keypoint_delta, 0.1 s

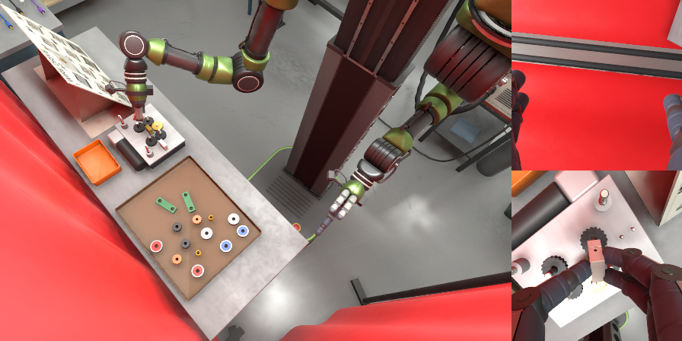R -322 884 615, -19 98 -3, -22 -1 98, 7, tips 0 -12 144, 12 12 146, -12 12 146. L 239 786 235, -66 -7 -74, -5 100 -5, 126, tips 0 75 145, 12 -74 147, -12 -74 147. Base. Camera 1857, 6 90 43, 100 -7 0

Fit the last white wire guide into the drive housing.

R454497527549502489569506476t500519491i500482492m500482492 L500500500500500500500500500i500500500m500500500 B500500500
